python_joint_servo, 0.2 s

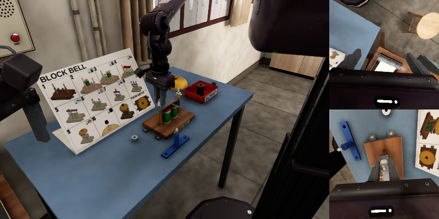R joints 80 26 -112 99 -65 -13 -80, 403 -89 956, 0 0 -100, 88 -48 0, 19. L joints -32 124 12 100 -60 24 120, 450 441 1158, 0 0 -100, 0 100 0, 110. Torso joints 920. Base. Camera 180 572 1382, 25 -79 -56, -96 -29 0
right.servo_j([1.391, 0.460, -1.962, 1.729, -1.128, -0.235, -1.393])
right.gripper.move(0.019)
left.servo_j([-0.550, 2.171, 0.202, 1.747, -1.053, 0.421, 2.090])
left.gripper.move(0.110)
torso.move(0.920)
base.move(0.000, 0.000, 0.000)

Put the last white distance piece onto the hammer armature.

right.servo_j([1.364, 0.454, -1.977, 1.701, -1.096, -0.253, -1.415])
right.gripper.move(0.010)
